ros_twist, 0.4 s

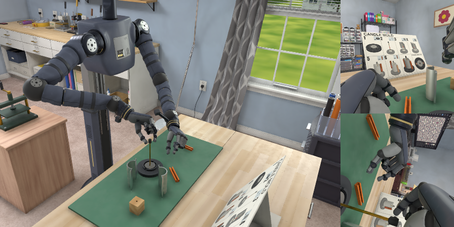R 511 -343 162, 67 -50 -55, 60 80 2, 13, tips 15 27 124, 15 66 126, 7 44 71, -10 41 64, -22 40 58. L 571 -257 73, 13 -78 -62, -85 24 -48, 14, tips 15 -26 124, 15 -67 126, 6 -44 74, -10 -40 66, -21 -39 60. Base. Camera 1048 -1184 814, -41 78 -47, 88 48 3

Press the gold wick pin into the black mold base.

right_twist: {linear: {x: -0.009, y: -0.009, z: 0.045}, angular: {x: 0.00, y: 0.00, z: 0.00}}
right_gripper: {position: 0.012}
right_thumb: {thumb_x: 0.000, thumb_y: 0.000, thumb_z: 0.000}
right_index: {index_x: 0.000, index_y: 0.000, index_z: 0.000}
right_middle: {middle_x: 0.000, middle_y: 0.001, middle_z: 0.003}
right_ring: {ring_x: 0.000, ring_y: 0.000, ring_z: 0.002}
right_little: {little_x: 0.000, little_y: 0.000, little_z: 0.000}
left_twist: {linear: {x: 0.000, y: 0.000, z: 0.000}, angular: {x: 0.00, y: 0.00, z: 0.00}}
left_gripper: {position: 0.014}
left_thumb: {thumb_x: 0.000, thumb_y: 0.000, thumb_z: 0.000}
left_index: {index_x: 0.000, index_y: 0.000, index_z: 0.000}
left_middle: {middle_x: 0.000, middle_y: 0.000, middle_z: 0.000}
left_ring: {ring_x: 0.000, ring_y: 0.000, ring_z: 0.000}
left_little: {little_x: 0.000, little_y: 0.000, little_z: 0.000}
cmd_vel: {linear: {x: 0.000, y: 0.000}, angular: {z: 0.000}}
